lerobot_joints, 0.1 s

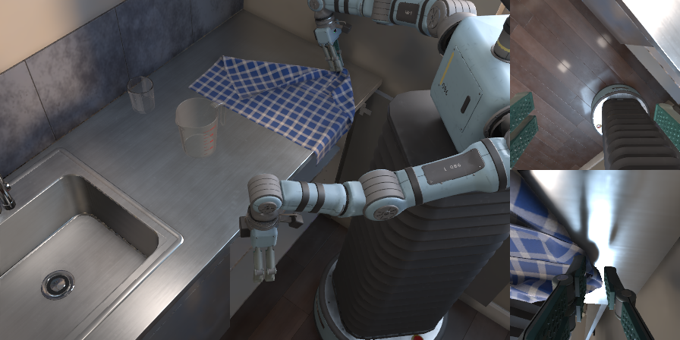R joints 9 60 45 65 -104 0, 176 -552 945, -33 34 -88, -64 -77 -5, 20. L joints 63 0 42 0 -106 0, 552 212 1059, 0 0 -100, 0 -100 0, 120. Torso joints 490. Camera 675 782 2090, -11 -61 -78, -99 13 4
{"right_j1.pos": 9.0, "right_j2.pos": 60.1, "right_j3.pos": 45.1, "right_j4.pos": 64.8, "right_j5.pos": -104.3, "right_j6.pos": 0.2, "right_grip.pos": 17, "left_j1.pos": 63.4, "left_j2.pos": 0.0, "left_j3.pos": 42.2, "left_j4.pos": 0.0, "left_j5.pos": -105.6, "left_j6.pos": -0.1, "left_grip.pos": 100, "t1.pos": 489.7}

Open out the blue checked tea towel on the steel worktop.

{"right_j1.pos": 10.8, "right_j2.pos": 59.8, "right_j3.pos": 41.5, "right_j4.pos": 62.6, "right_j5.pos": -104.4, "right_j6.pos": -2.6, "right_grip.pos": 27, "left_j1.pos": 63.4, "left_j2.pos": 0.0, "left_j3.pos": 42.2, "left_j4.pos": 0.0, "left_j5.pos": -105.6, "left_j6.pos": -0.1, "left_grip.pos": 100, "t1.pos": 489.7}
